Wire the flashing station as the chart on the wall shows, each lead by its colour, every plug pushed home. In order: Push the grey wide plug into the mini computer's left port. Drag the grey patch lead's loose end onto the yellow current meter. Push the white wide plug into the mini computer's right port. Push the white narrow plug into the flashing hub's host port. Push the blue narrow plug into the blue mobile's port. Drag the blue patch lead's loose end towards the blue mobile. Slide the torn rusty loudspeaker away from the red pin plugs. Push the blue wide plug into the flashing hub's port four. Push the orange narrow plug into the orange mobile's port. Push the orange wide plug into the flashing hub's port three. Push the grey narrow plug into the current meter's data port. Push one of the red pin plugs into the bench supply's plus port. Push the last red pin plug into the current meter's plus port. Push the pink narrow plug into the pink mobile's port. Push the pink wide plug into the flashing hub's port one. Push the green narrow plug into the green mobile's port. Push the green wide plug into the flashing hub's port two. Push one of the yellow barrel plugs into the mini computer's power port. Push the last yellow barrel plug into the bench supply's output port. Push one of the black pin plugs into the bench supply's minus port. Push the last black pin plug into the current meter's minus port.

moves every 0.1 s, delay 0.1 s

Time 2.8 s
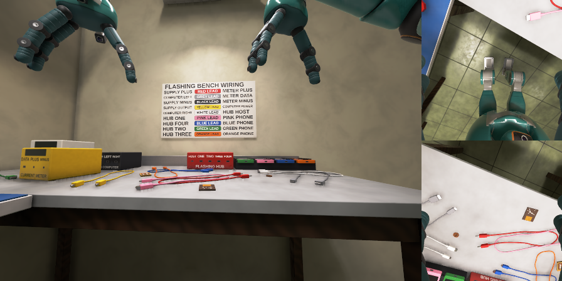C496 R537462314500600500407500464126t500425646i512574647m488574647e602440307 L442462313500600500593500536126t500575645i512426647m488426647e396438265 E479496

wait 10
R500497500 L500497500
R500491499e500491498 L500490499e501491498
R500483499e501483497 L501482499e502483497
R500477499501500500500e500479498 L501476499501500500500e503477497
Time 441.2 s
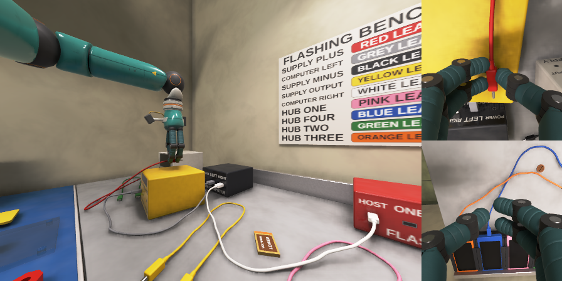C500 R623492217500600500430500572004t500489646i512510647m488510647e608449146 L473517364500600500446500584005t500512645i512490646m488490646e409453324 E536500

hold
hold
hold
hold
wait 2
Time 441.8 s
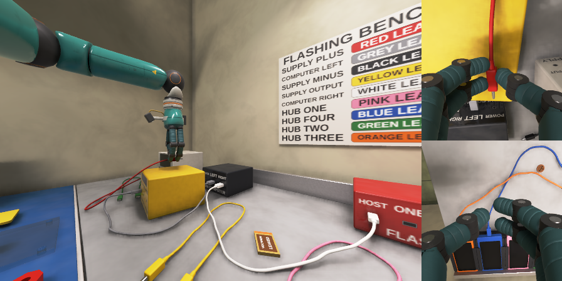C500 R623492217500600500430500572004t500489646i512510647m488510647e608449146 L473516364500600500446500584005t500512645i512490646m488490646e409453324 E536500

hold
hold
R493499507501498499500 L496497497500501500500
R485497516502495499500 L492493492500502500500
R476497527504492498500 L489487488500504500500
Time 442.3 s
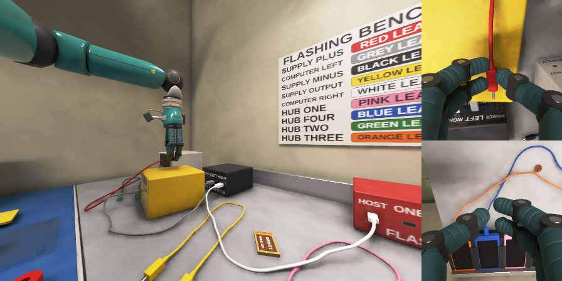C500 R621491219501600501429500570004t500489646i512510647m488510647e608450146 L471516363499600500447500585005t500512645i512490646m488490646e409453324 E536500

R470498534506490497500 L486483485500505500500
R469499537506489497500 L483484482500505500500
R469499537506488497500 L480488480499504500500
R469497537506488497500 L479495479
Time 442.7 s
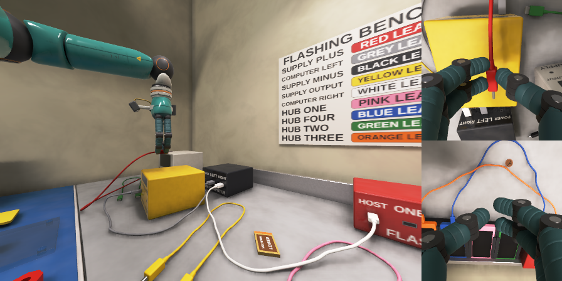C500 R605488232504599509419498559004t500489646i512510647m488510647e611450153 L462507354500600500454499589005t500512645i512490646m488490646e398452318 E536500

R468496537507488497500e518506540 L479502478
R469497536507488497500e514504542 L478504479
R470497536506489497500e512504546 L478503480
R469498537506489497500e509504550 L478503479
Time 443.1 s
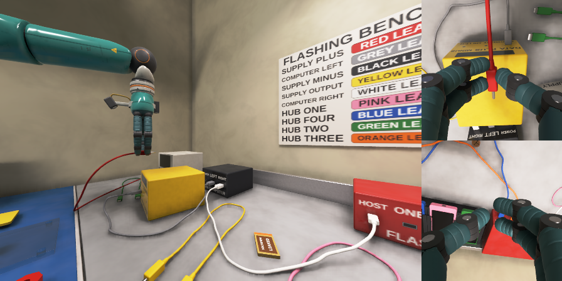C500 R591488248507598520410498543004t500489646i512510647m488510647e619454171 L452508345500600500454500589005t500512645i512490646m488490646e389455309 E536500

R468496537507488497500 L480504480
R469496536507488497500 L485509484e487510484
R470497535506489497500 L491514491
R469501534507490498500 L496519497
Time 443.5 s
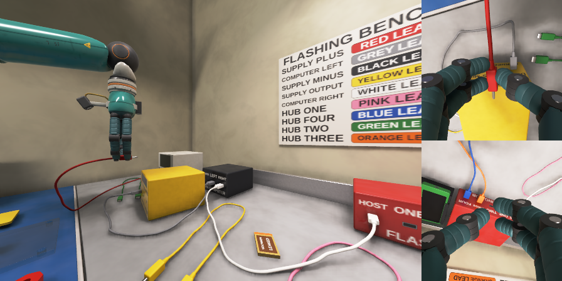C500 R576486266507595531403500525004t500489646i512510647m488510647e621455198 L444512337500600500455500589005t500512645i512490646m488490646e380459299 E536500

R466504534508491499500 L499523500
R463505533509491500500 L501523500
R462505533509491501500 L501523499
R464506533509492500500 L500522499
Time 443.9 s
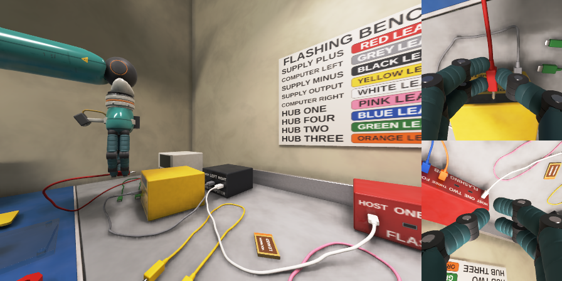C500 R562488280504591542401498513004t500489646i512510647m488510647e619456212 L444521337499600499455500589005t500512645i512490646m488490646e380459299 E536500

R465507532509492500500 L501521500
R464507533509492501500e485506533 L502518501
R464506533509492501500e483505532 L502514500
R463506533509492500500 L502511500
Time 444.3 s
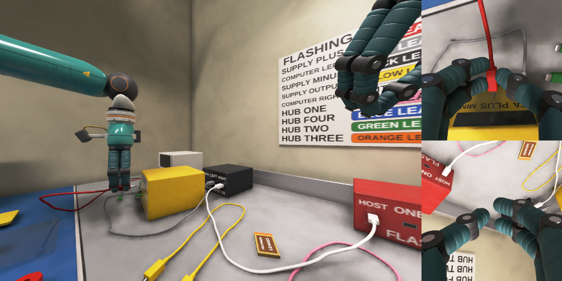C500 R546490295498585553400497500004t500489646i512510647m488510647e613459229 L445529337499600499454500589005t500512645i512490646m488490646e381458300 E536500

R465505530508493500500 L502509500
R478503519506495501500 L501506500
hold
R500500500
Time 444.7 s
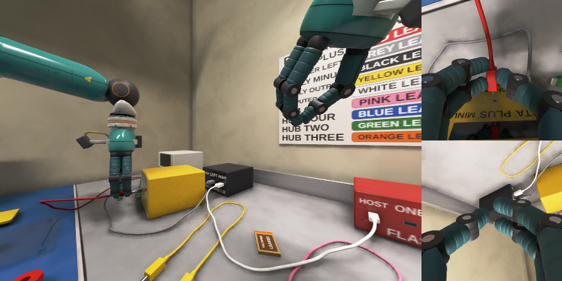C500 R538493307492579560400497490004t500489646i512510647m488510647e609463243 L449534338500600499454500589005t500512645i512490646m488490646e386460301 E536500

R501500499500500500500
R499500501 L500500501
R488502512503497500500 L501504501
R474505526507494500500 L501508501
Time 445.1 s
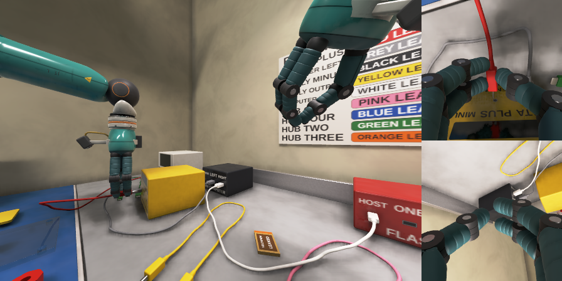C500 R537493308492579561401497490004t500489646i512510647m488510647e609463243 L449534338500600500454500589005t500512645i512490646m488490646e385460301 E536500

R465507532508493500500 L501508502
R461506532508492500500 L501506501
R463505531508492500500
R465505529508493501500
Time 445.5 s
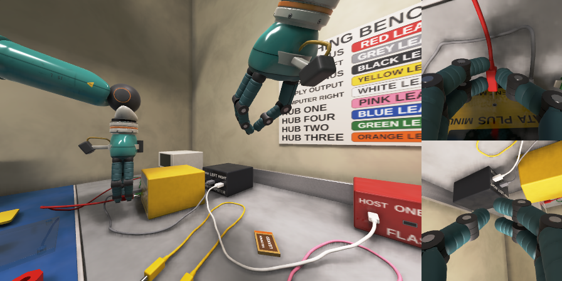C500 R521496321484572568402499478004t500489646i512510647m488510647e600467253 L449537338500600499454500589005t500512645i512490646m488490646e386460303 E536500

R469508527507495501500 L500500500
R472512525505496501500
R473513524504497501500e478509514
R473513525504498501500e477509513
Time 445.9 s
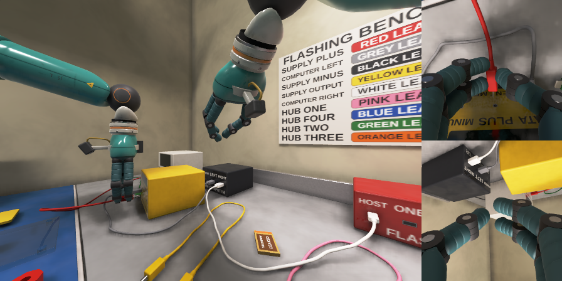C500 R508500333478565572404500471004t500489646i512510647m488510647e590472261 L449537338500600500454500589005t500512645i512490646m488490646e386460303 E536500

R473514525504498502500e476511512
R474516523504498502500
R475515523503498501500
R475515523503497501500
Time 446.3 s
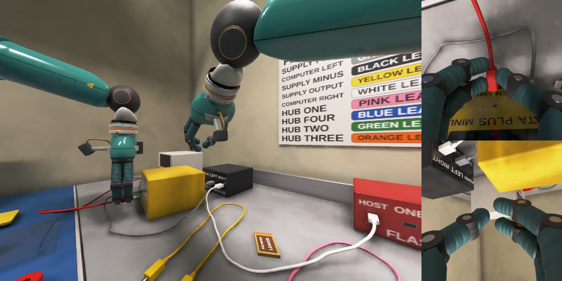C500 R493505342475561575405500469004t500489646i512510647m488510647e575475265 L446536337500600500455500589005t500512645i512490646m488490646e383458302 E536500

R477515521503497501500
R480517518503498501500
R487515512
R492513507
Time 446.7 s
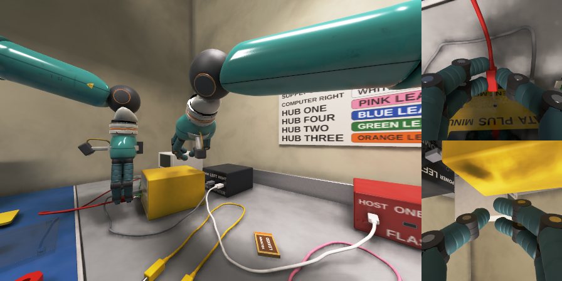C500 R483512352472558577406500466004t500489646i512510647m488510647e563481268 L446536337500600500455500589005t500512645i512490646m488490646e383458302 E536500

R495511505
R496512505
R497510504
R498508503
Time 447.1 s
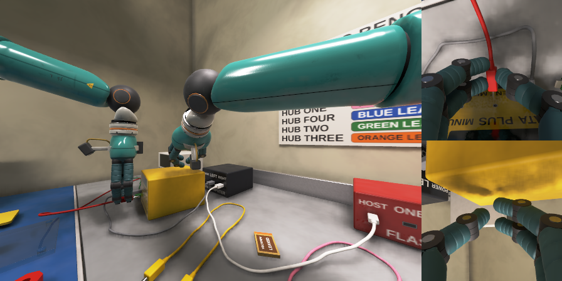C500 R481517354472558577406500466004t500489646i512510647m488510647e560483269 L446536337500600500455500589005t500512645i512490646m488490646e383458302 E536500

R499506502
R500506500
R500505499
R501506499
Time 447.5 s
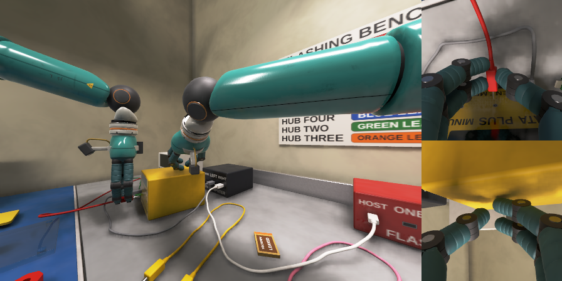C500 R480518354472557577406500466003t500489646i512509646m488510647e559485269 L446536337500600500455500589005t500512645i512490646m488490646e383458302 E536500

Ri500501501
hold
Ri500502501
hold
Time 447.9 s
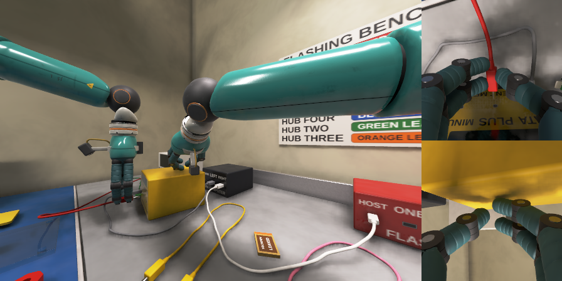C500 R480518354471557577406500466003t500489646i512509646m488510647e560486269 L446536337500600500455500589005t500512645i512490646m488490646e383458302 E536500

hold
hold
Ri500503502
hold
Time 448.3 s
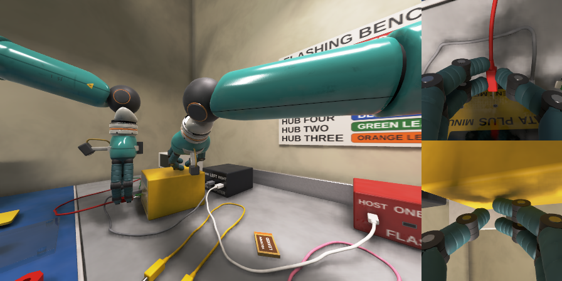C500 R480518354471557577406499466003t500489646i512509646m488510647e560486269 L446536337500600500455500589005t500512645i512490646m488490646e383458302 E536500

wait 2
L501500504496501499500
L503499506492502497500
Ri500504502 L504500506494501497500
L504500505
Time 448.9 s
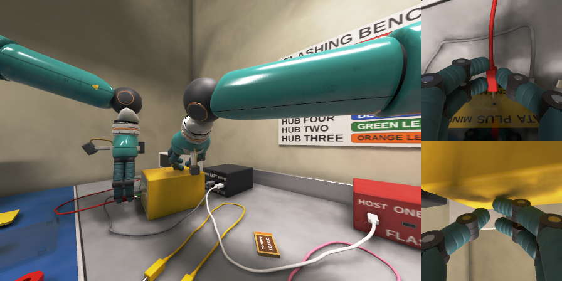C500 R480518354471557577406499466003t500489646i512509646m488510647e560486269 L447535339502600493456508590005t500512645i512490646m488490646e385457305 E536500

hold
hold
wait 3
Ri500505502 L500501501
L500502501
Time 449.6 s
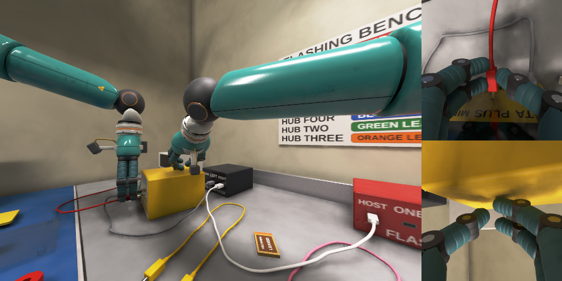C500 R480518354471557577406500466003t500489646i512509647m488510647e560486269 L448535340503600492456508589005t500512645i512490646m488490646e385457305 E536500

hold
hold
hold
L501501500
L501501499
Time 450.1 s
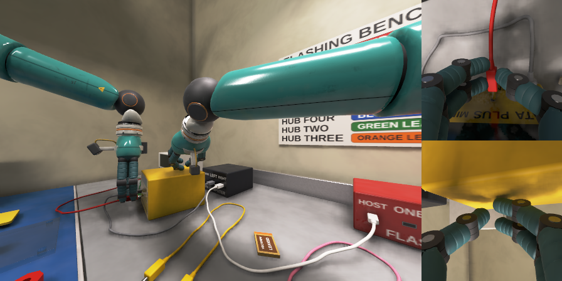C500 R480518354471557577406500466003t500489646i512509647m488510647e560486269 L448536340503600492456508589005t500512645i512490646m488490646e385457306 E536500

L501501499
L501500500
L502500501
Ri500506502 L503500502
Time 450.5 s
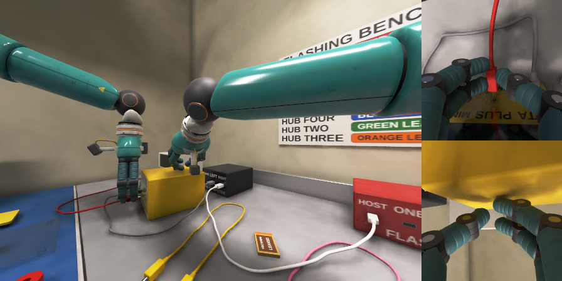C500 R480518354471557577406500466003t500489646i512510647m488510647e560485269 L448536339503600492456508589005t500512645i512490646m488490646e386457306 E536500

Ri500506501 L504500503
L504501503t500490496i500508497m500508497
L503501503t500491496i500507497m500507497
Ri500505502 L503501503t500490496i500508497m500508497
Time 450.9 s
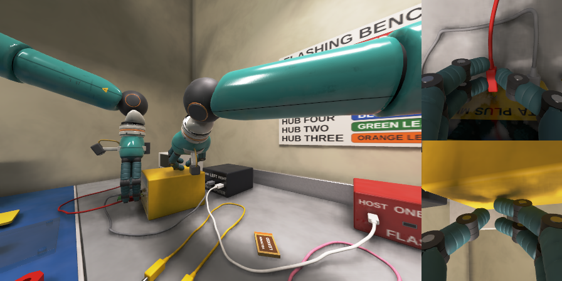C500 R481518354472557577406500466004t500489646i512510646m488510647e560486269 L449536340503600492456508589005t500512645i512490646m488490646e387457307 E536500

L503501503t500489495i500509496m500509496
L504501503t500488495
Ri500505503 L505500504
Ri500505503 L506500505
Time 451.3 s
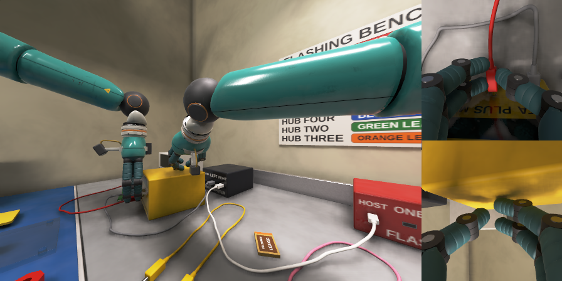C500 R481519355472557577406500466004t500489646i512510646m488510647e560486269 L450536341502600492456509589004t500512645i512490646m488490646e388457308 E536500

L507500505
L507500505
hold
hold
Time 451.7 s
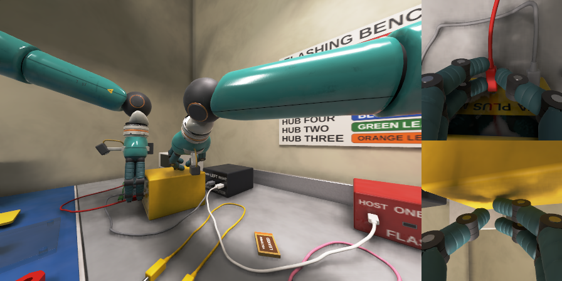C500 R481518354472557577406500466003t500489646i512509646m488510647e560486269 L451536341502600491456509589004t500511645i512490646m488490646e389456309 E536500

L505500503
hold
Ri500506503 L504500503
hold
L505501504
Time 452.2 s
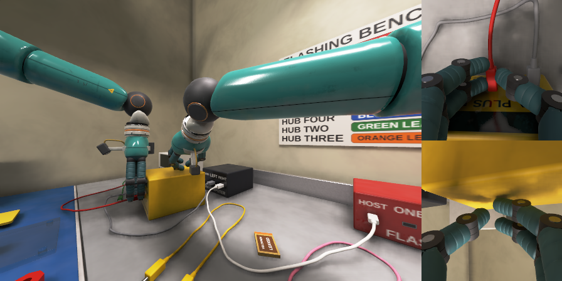C500 R480518354472557577406500466003t500489646i512509647m488510647e560486269 L451536342502600492456509589004t500511645i512490646m488490646e389456310 E536500

L506501504
Ri500507502 L507500505
hold
hold
